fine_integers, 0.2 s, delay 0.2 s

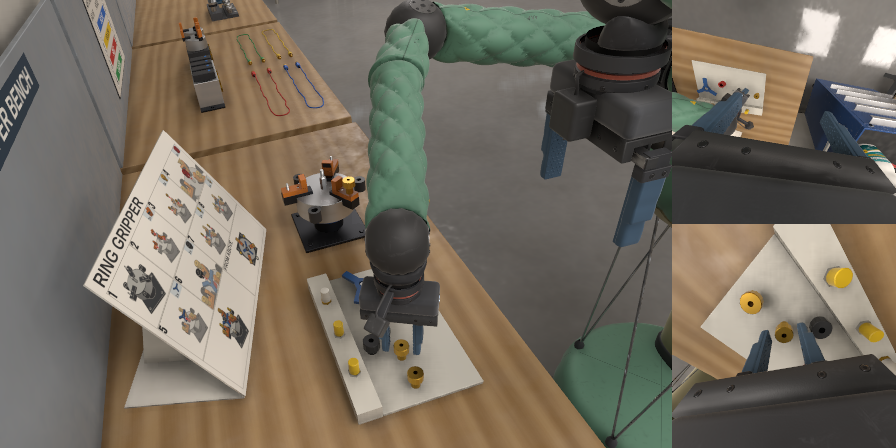R 802 155 39, 0 0 -100, 90 -44 0, 37. L 655 302 376, 0 0 -100, 0 100 0, 110. Camera 964 657 686, -13 -78 -61, -97 24 -10
80209,15451,3900,-26693,-16561,70,3710,65450,30166,37570,5,-31395,-4,11000

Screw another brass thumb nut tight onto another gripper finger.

80244,15467,3829,-26684,-16553,-38,10,65458,30173,37564,6,-31403,-14,11000
